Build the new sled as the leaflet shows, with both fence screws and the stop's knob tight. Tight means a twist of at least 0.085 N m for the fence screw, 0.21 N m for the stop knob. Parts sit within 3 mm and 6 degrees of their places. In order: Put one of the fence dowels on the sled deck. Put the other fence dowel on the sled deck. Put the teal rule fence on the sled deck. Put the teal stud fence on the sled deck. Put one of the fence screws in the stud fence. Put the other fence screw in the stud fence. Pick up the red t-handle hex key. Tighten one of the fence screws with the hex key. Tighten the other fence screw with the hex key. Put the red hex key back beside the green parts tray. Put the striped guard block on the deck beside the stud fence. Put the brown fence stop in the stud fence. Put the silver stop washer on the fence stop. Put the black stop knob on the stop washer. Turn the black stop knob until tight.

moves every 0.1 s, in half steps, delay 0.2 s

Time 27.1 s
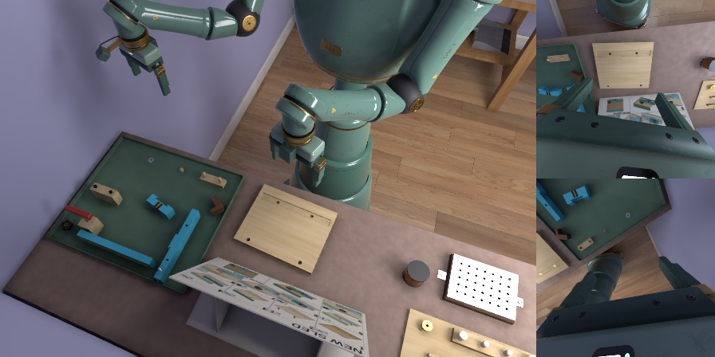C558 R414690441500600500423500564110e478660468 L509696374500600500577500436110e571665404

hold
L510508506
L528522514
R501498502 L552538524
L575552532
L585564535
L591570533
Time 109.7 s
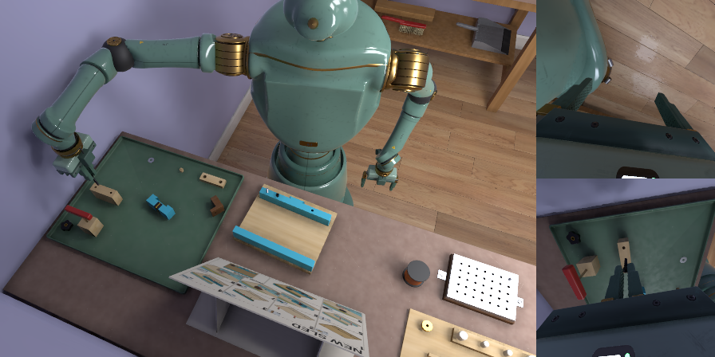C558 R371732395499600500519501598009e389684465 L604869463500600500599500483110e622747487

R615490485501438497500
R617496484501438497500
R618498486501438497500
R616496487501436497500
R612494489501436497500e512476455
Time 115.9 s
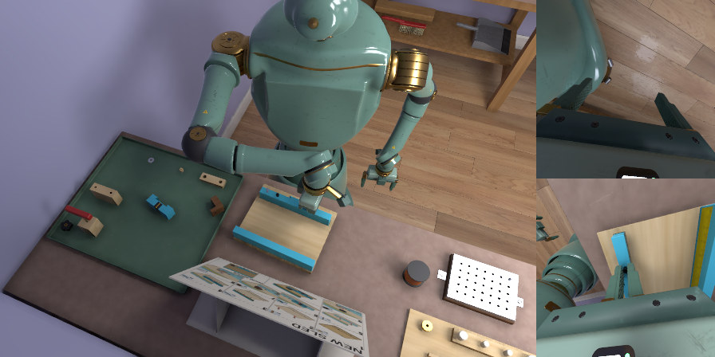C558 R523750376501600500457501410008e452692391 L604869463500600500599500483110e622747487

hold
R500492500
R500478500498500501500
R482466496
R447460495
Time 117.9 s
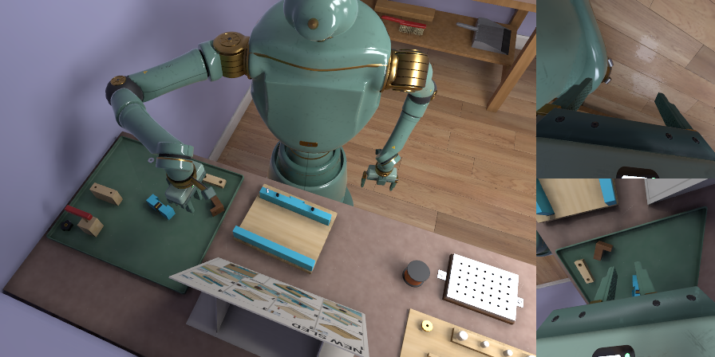C558 R436733371501600500460500408031e397688434 L604869463500600500599500483110e622747487

R376490495
R378492494
R380496493501498502500
R380496493
R378492494
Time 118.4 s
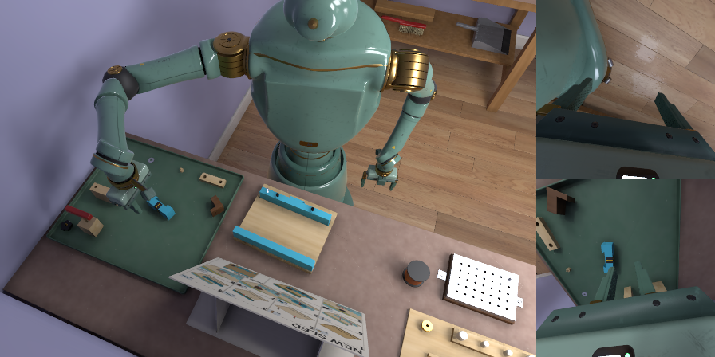C558 R402731370501600500462500408031e394689441 L604869463500600500599500483110e622747487

R382490492
R388490491499498503500
R407490492
R434488495
R462490498
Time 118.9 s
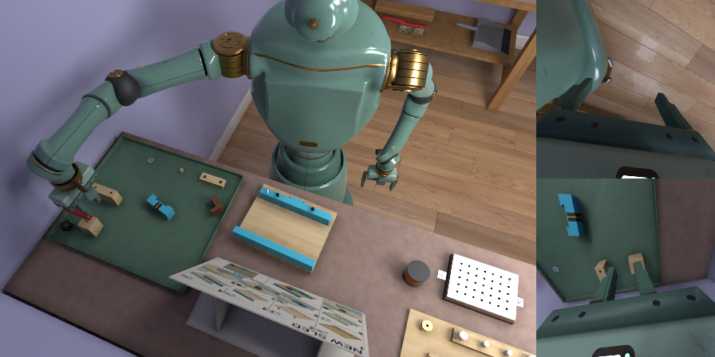C558 R370729369501600500463501407031e398688433 L604869463500600500599500483110e622747487

hold
hold
R500500500
hold
R498508501
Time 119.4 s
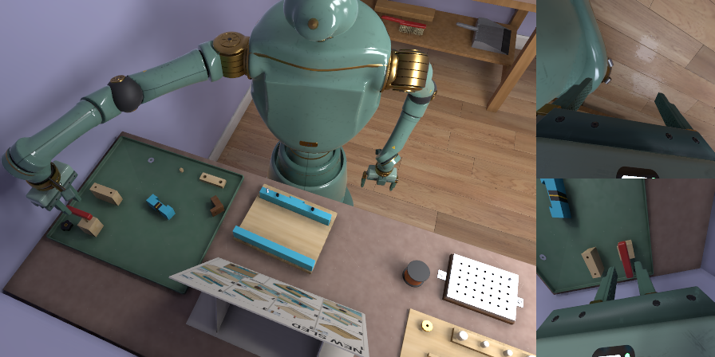C558 R363727368500600500463500407031e399687429 L604869463500600500599500483110e622747487

R494524501
R494532501
R498532501
R500530500
R499526503
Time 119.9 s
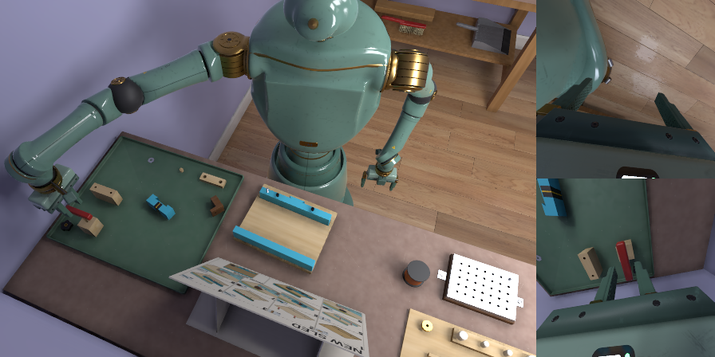C558 R362733368500600500463500407031e399689430 L604869463500600500599500483110e622747487

R499524503
R501524502
R502518499
hold
hold
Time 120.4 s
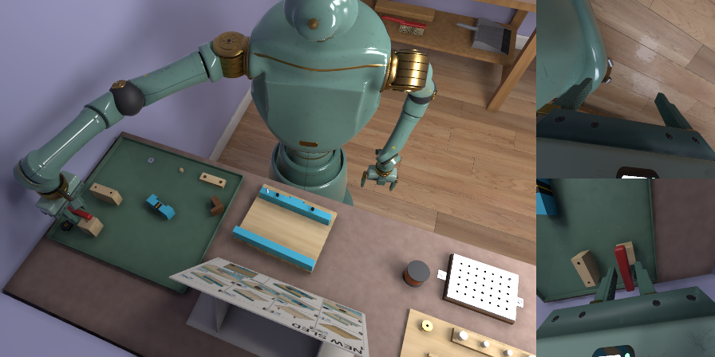C558 R362740369500600500463500407031e399692431 L604869463500600500599500483110e622747487

R501498502498500501468
hold
hold
hold
hold
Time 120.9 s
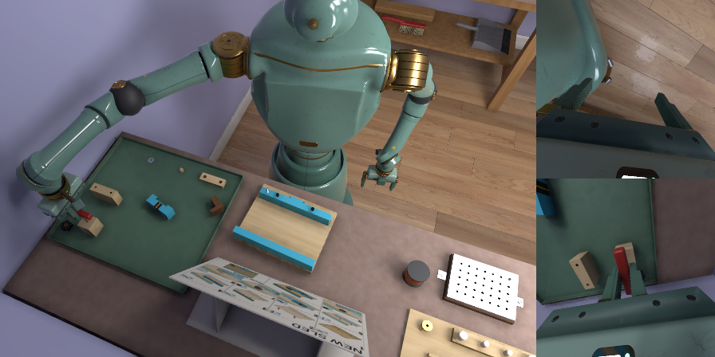C558 R362741369499600499463499407015e398693432 L604869463500600500599500483110e622747487

hold
R500482500
R501464497502500499500
R502454499
R500452500
R498450501
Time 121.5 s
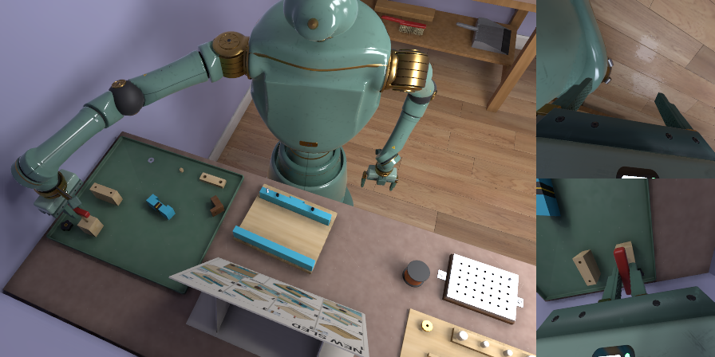C558 R362734368500600500463500407015e399690430 L604869463500600500599500483110e622747487

R503448501500496500500
R527450504500478500500
R557454508500458500500
R581464515500442500500
R602476520501432497500e478498546
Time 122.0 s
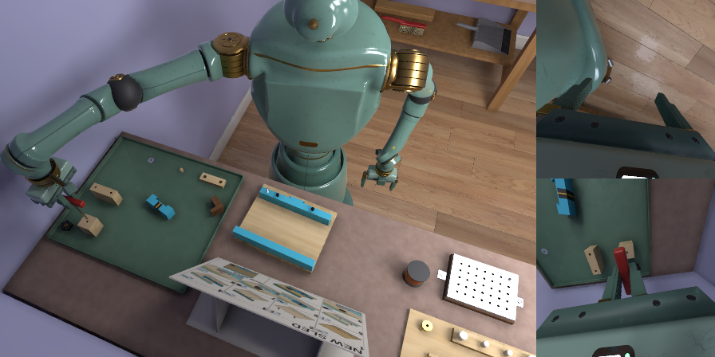C558 R366722368499600500474500403015e399686430 L604869463500600500599500483110e622747487

R609486520503426496500
R609490520503424496500
R607494517501424497500
R606498515502424499500
R606498515502424499500
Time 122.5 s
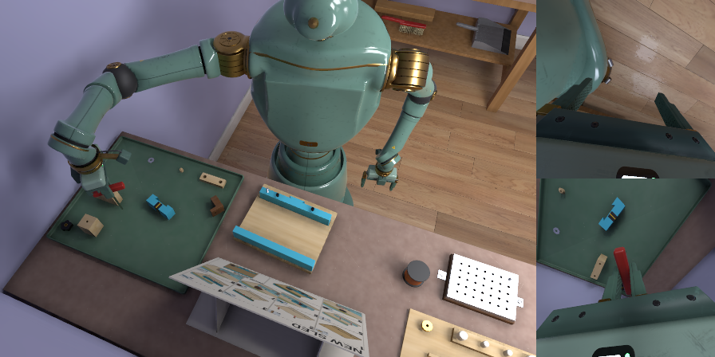C558 R397716373499600499546499411015e394686441 L604869463500600500599500483110e622747487

R604496516501424497500e505494488
R601496518503426496500e505490488
R602494520502424499500e508486482
R602494520502424499500e512486475
R603494521501424497500e517486468
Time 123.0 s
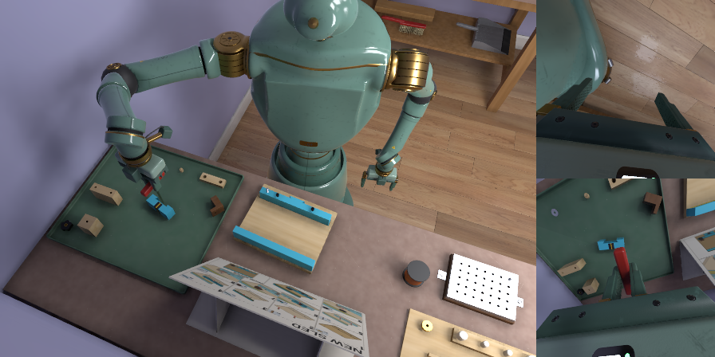C558 R422716376500600500590500457015e395685439 L604869463500600500599500483110e622747487

R606498519501424497500e523490458
R610500518502424499500e529496448
R610504518502426499500e534492445
R608506518502426499500
R606504519501424497500
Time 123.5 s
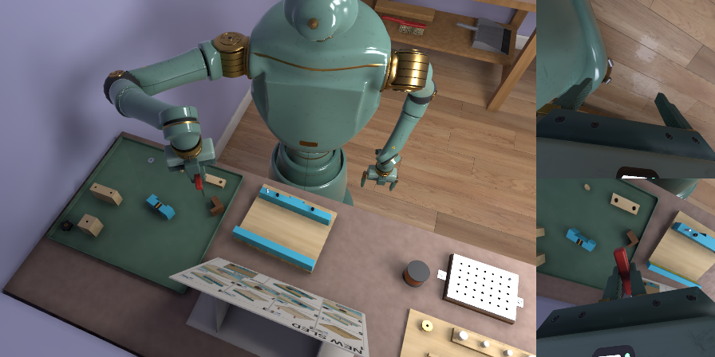C558 R451715381499600500596501528015e400682429 L604869463500600500599500483110e622747487

R606506519501424497500e552498440
R602510520502424499500
R599512519500426500500
R595518516501428497500
R587522514501434497500e564520451
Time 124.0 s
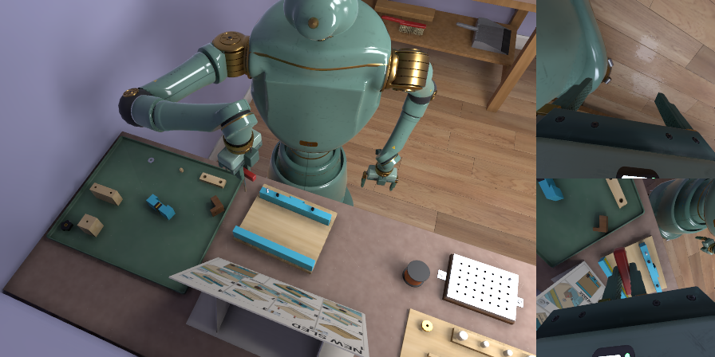C558 R479717385499600500554500584015e413681412 L604869463500600500599500483110e622747487

R566528512499452498500e550518466
R541528507499470498500
R518518504501486497500
R505506502502496499500
hold
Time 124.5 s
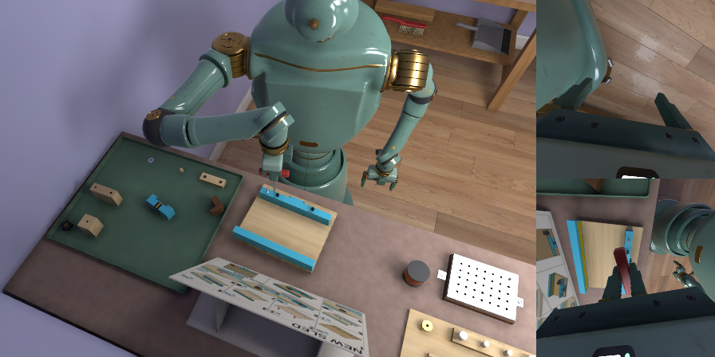C558 R497723387500600500511500599015e428687400 L604869463500600500599500483110e622747487

hold
R506506503498500501500
R510514506497500499500
R509516504
R503512501500508500500
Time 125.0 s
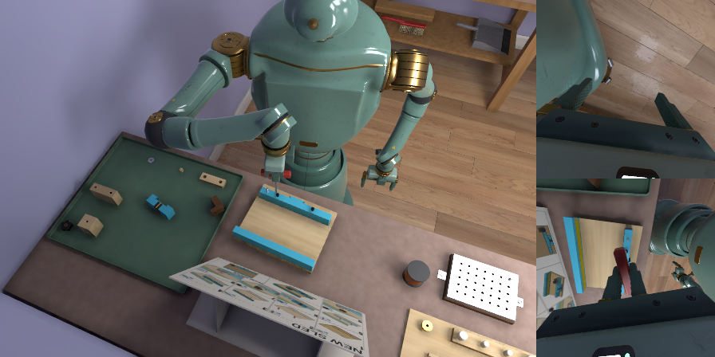C558 R498725388500600500510500600015e429688399 L604869463500600500599500483110e622747487

R500508500500550500500
R500506500500592500500
R501504502500610500500
R501504502500616500500
R501504502502616499500e499456507
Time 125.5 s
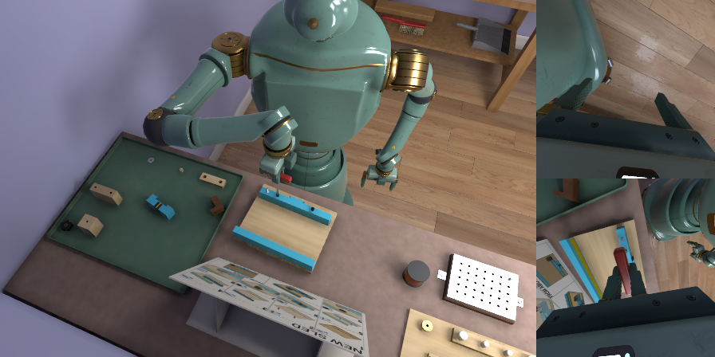C558 R499727388500600499554501584015e429686400 L604869463500600500599500483110e622747487

R501504502502608499500
R501504502502566499500
R501504502502522499500
hold
hold
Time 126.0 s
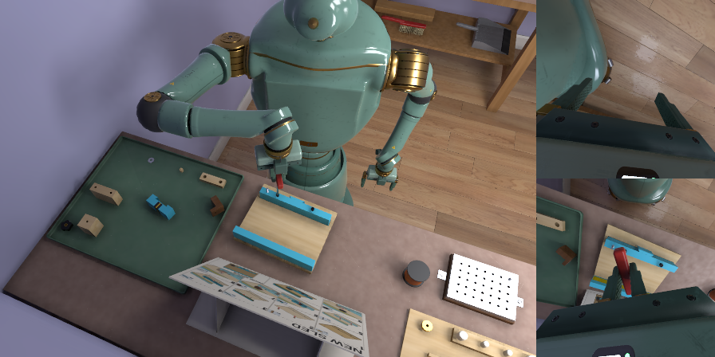C558 R499727388499600499599501515015e428674402 L604869463500600500599500483110e622747487

R498508501504546498500
R496510500506592499500
R496510502504608500500
R500510504502610499500
R500512504502610499500
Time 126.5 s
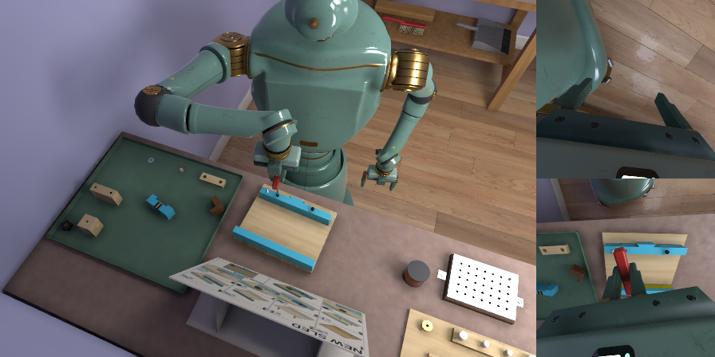C558 R499727387500600500595500470015e428671403 L604869463500600500599500483110e622747487

R500512504504608498500
R502510504504608498500
R502510504502610499500
R502510504501610497500
R501510502501610497500
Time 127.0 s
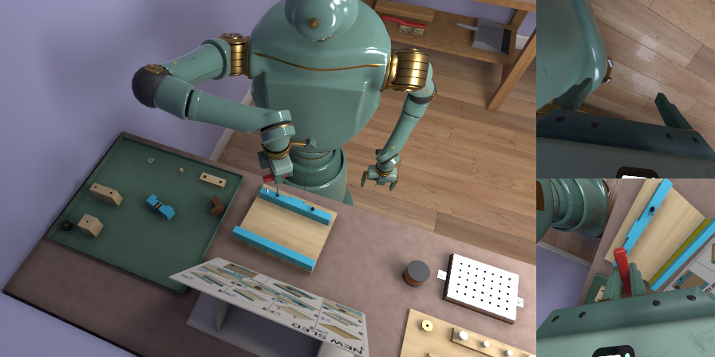C558 R499727388501600500511500401015e431656407 L604869463500600500599500483110e622747487

R501510502502610499500
R501510502502608499500
R501510502502608499500
R501510502502610499500
R501510502500610500500e530466513
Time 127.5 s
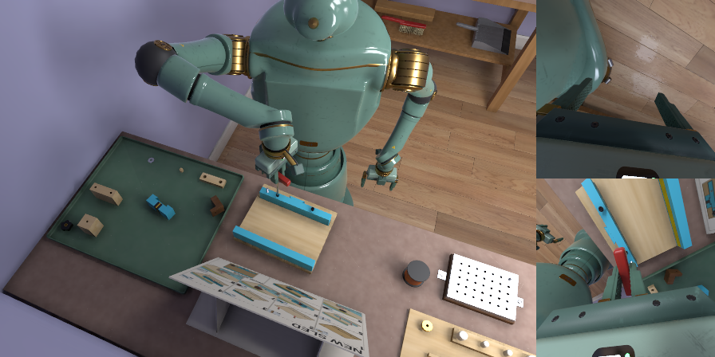C558 R499727388501600499420500441015e436644412 L604869463500600500599500483110e622747487

R500512504500610500500e518486504
R501512502502608499500e508498498
R501512502504608498500e506504494
R503512501503610496500e503506494
R504512503501610497500e506496499
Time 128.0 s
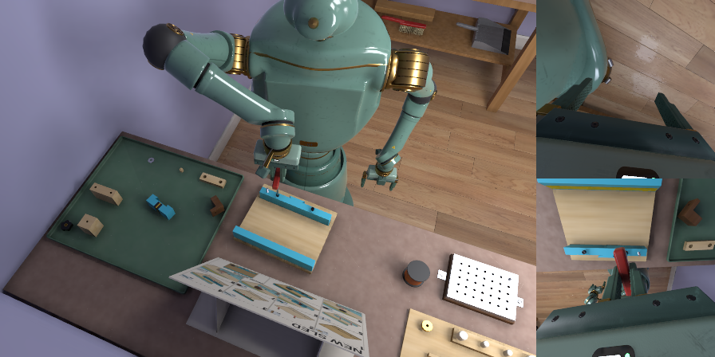C558 R498727387499600498408500540015e441638415 L604869463500600500599500483110e622747487

R504512503501610497500
R504510503501610497500
R503510501501610497500
R500510500501602497500e556462527
R500504500499562498500e545472523
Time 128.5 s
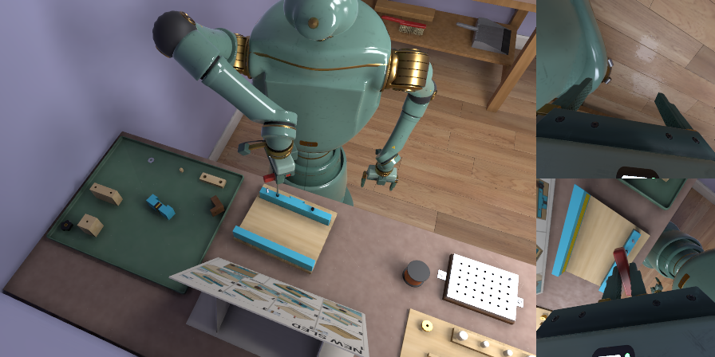C558 R499728388498600499479500598015e447633417 L604869463500600500599500483110e622747487

R500500500500522500500
R500496500500504500500
R499494503500492500500
R500496504500450500500e464520483
R501498502500406500500e438544466
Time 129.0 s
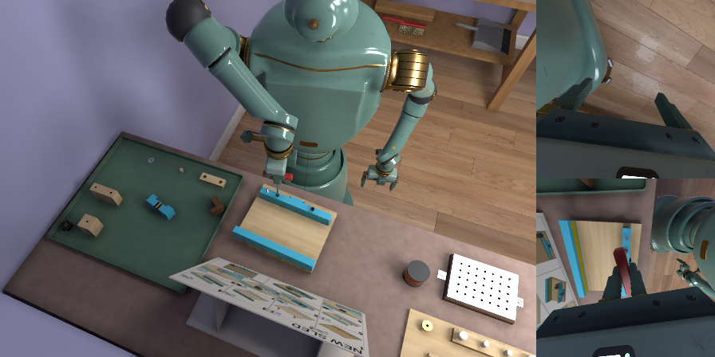C558 R499727388499600500516500599015e455627422 L604869463500600500599500483110e622747487

R499500498500388500500
R500502500500386500500
R501500502500386500500
R501500502500384500500
R498502501500384500500
